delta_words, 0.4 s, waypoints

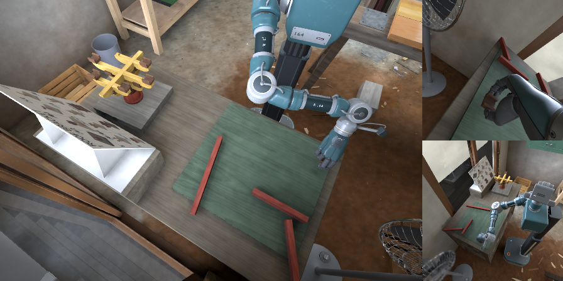R 437 810 340, 0 100 0, -52 0 -86, 29, tips 15 24 124, 24 68 125, 6 68 125, -10 40 62, -21 39 57. Base. Camera 1707, 0 88 47, 100 0 0

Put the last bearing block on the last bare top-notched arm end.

R left 59 up 38 away 19 ccw 1 close 15t501512497i499494499m500493498r500500496l500501497 B500500500
